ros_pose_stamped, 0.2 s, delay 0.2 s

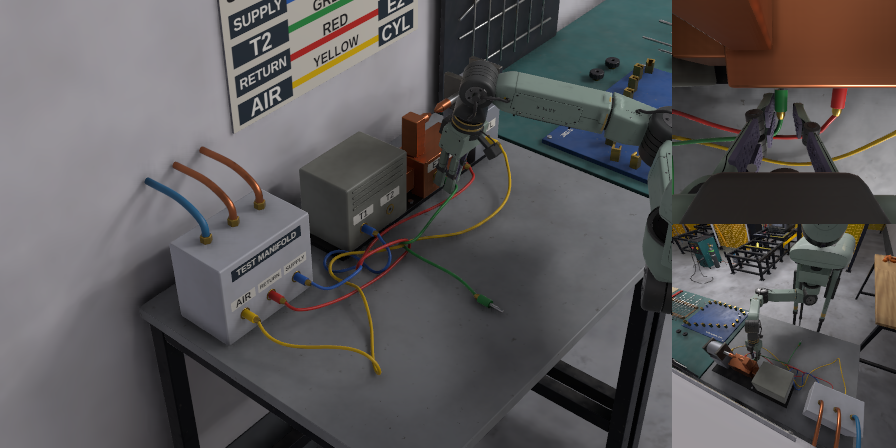R 794 -173 859, 24 -1 -97, -1 -100 1, 23. Base. Camera -209 1254 2048, 55 -59 -60, -75 -66 -4
pose: {position: {x: 0.7937, y: -0.1732, z: 0.8585}, orientation: {x: 0.992, y: -0.007, z: 0.122, w: 0.005}}
gripper: {position: 0.0230}
base: {forward: 0.0000, left: 0.0000, turn_left: 0.000}

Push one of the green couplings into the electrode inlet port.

pose: {position: {x: 0.7919, y: -0.1724, z: 0.8566}, orientation: {x: 0.993, y: -0.009, z: 0.120, w: 0.002}}
gripper: {position: 0.0004}
base: {forward: -0.0001, left: 0.0000, turn_left: 0.000}
